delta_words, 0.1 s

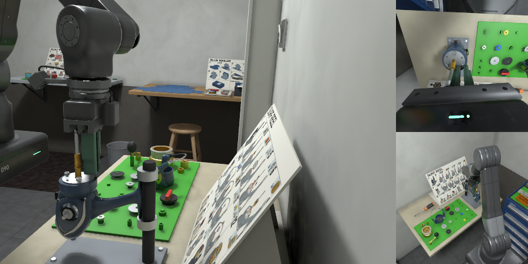R -175 209 546, 0 100 0, 2 0 100, 8. Base. Camera 373, 1 25 97, 100 -5 0

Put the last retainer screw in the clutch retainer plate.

R left 1 down 1 cw 2 close 2 B500500500
